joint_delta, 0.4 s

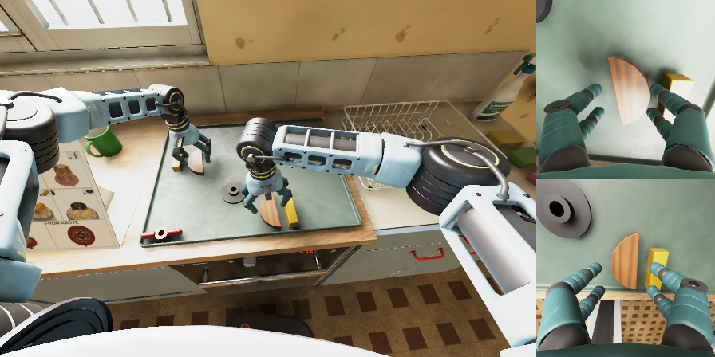R joints 81 5 -93 87 -101 89 -26, 419 47 989, 2 -8 -100, 32 -94 8, 62, tips 19 -39 131, 19 39 131, -19 39 131, -19 -38 131. L joints 95 38 -124 61 -65 63 117, 584 311 949, 2 -8 -100, -20 98 -8, 62, tips 19 39 131, 19 -39 131, -19 -39 131, -19 39 131. Torso joints 797. Base. Head 7 53. Camera 128 11 1488, 59 7 -81, 12 -99 0

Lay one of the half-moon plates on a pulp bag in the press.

Rt500500500i500500501m500500500r500500500 L499483502502498496522501t500501500i500500500m500500500r500500500 B500500500
